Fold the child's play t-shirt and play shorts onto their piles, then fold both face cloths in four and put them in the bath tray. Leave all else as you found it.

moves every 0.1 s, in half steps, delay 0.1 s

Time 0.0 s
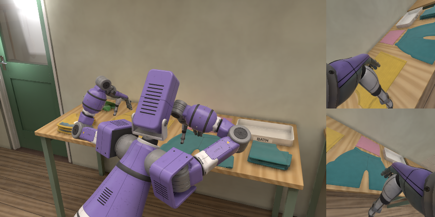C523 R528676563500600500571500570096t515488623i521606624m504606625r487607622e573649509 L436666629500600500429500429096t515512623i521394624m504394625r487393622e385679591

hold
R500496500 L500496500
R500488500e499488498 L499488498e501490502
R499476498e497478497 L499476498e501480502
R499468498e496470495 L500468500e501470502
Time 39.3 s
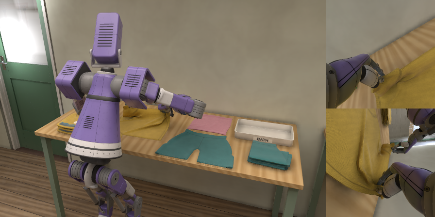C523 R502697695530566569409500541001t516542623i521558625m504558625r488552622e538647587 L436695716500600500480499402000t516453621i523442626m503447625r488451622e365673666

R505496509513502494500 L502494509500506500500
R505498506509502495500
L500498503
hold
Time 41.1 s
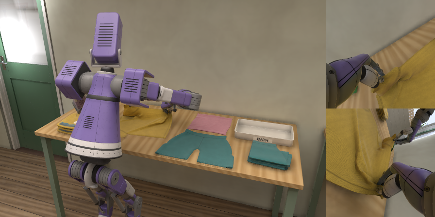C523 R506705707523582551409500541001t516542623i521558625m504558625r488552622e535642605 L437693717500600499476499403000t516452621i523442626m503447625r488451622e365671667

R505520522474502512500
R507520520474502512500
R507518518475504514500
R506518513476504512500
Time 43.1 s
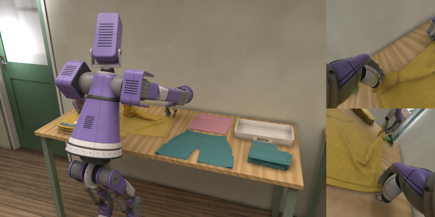C523 R511712712506599511414499551030t515524624i521569625m504569625r488570622e519644629 L437693717500600499476499403000t516452621i523442626m503447625r488451622e365671667

R500482503494526502500t500493500i500506500m500506500r500506500e521482487
R500480503495528504500t500498500i500501500m500501500r500501500
R500484503495530504500t500493500i500507500m500507500r500506500
R500490503495532504500t500498500i500502500m500502500r500501500
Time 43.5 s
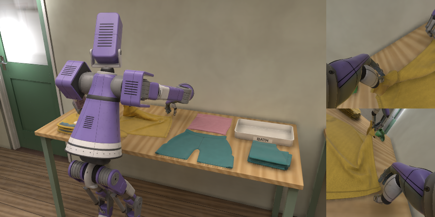C523 R511708712505600505426500567040t515519624i521574625m504574625r488575622e523641626 L437693717500600499476499403000t516452621i523442626m503447625r488451622e365671667

R501494502497534503500t500497500i500503500m500503500r500503500
R501496502498534501500t501500500i499500500m500499500r500500499
R501498502500536503500
R498498501500538503500t500501500r500499500
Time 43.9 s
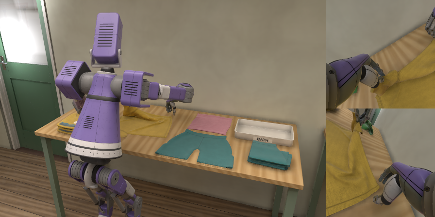C523 R511706713504600502446501584046t515516624i521577625m504577626r488577621e527639623 L437693717500600499476499403000t516452621i523442626m503447625r488451622e365671667

R500498500500538503500t500506500i500497500m500499500
R500496503500538503500t500502500i501498500m500498500r500498500e510480497
R501498502500538503500t500504500i501497500r500498500 Le494496502
R501498502500536503500t500509498i500494499m500495499r500497500
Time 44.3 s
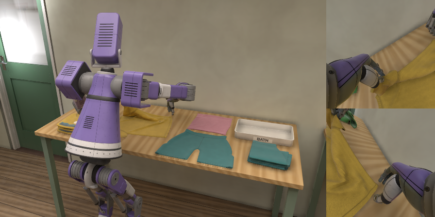C523 R511706713503600501472500596040t515520624i521575625m504575625r488576622e530636621 L437693717500600499476499403000t516452621i523442626m503447625r488451622e365671667

R500500500498534501500t500502500i500498500m500499500
R501500502498534501500t500507499i500496500m500497500r500498500
R500498503501532502500t500496501i500501500m500499500
R498500501501530502500t500498500i500499500r500498500
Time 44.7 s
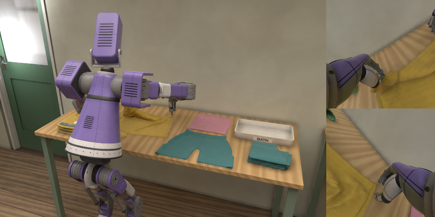C523 R511706713501600500498500600031t515526624i521571625m504572625r488573622e530634620 L437693717500600499476499403000t516452621i523442626m503447625r488451622e365671668

R498498501500528500500t500497501
R498500501500526500500m500499500r500498500
R501500502500522500500t500504500i500499500
R503500500500518500500t500501500
